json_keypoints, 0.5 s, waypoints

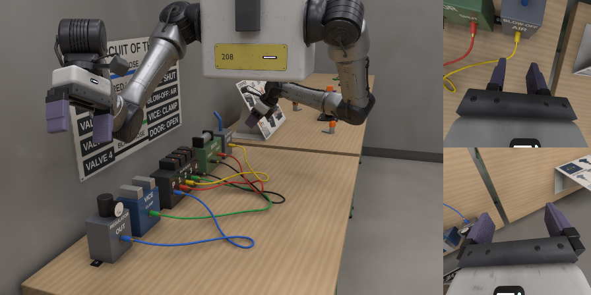R 636 -133 392, 44 20 -87, 90 -9 43, 94. L -338 -130 159, 1 -58 -81, -100 -1 0, 40. Base. Camera 1179 352 585, -88 -36 -32, -37 93 -2
{"right": {"points": [582.9, -156.4, 496.8, 585.0, -127.3, 367.2, 687.2, -138.1, 416.5]}, "left": {"points": [-338.7, -59.9, 256.7, -367.6, -130.1, 159.2, -308.0, -129.3, 159.2]}, "base": [0.0, 0.0, 0.000]}

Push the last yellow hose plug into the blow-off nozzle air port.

{"right": {"points": [582.9, -156.8, 497.4, 585.1, -127.6, 367.8, 687.2, -138.5, 417.2]}, "left": {"points": [-339.9, -44.0, 275.7, -368.2, -114.3, 178.0, -308.6, -113.4, 178.3]}}
